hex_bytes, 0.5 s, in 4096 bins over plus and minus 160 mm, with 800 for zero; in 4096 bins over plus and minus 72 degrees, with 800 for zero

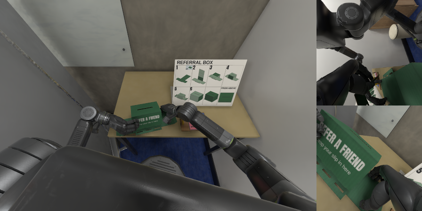R 40 604 323, -14 99 -5, -50 -3 87, 72, tips 14 3 124, 21 89 125, 5 89 125, -13 90 122, -28 92 108. L -122 534 236, 73 55 41, -57 15 81, 0, tips 17 -39 124, 20 -53 125, 3 -52 126, -12 -49 121, -28 -48 109. Base. Head 14 55. Camera 1421, 0 83 56, 100 0 0

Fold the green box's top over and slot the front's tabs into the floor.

8008008008008008004A78008008008008008008008008008008008008008008008E77A286D71F70D951FF9800800800800800800800800800800800800800800800800800800800800
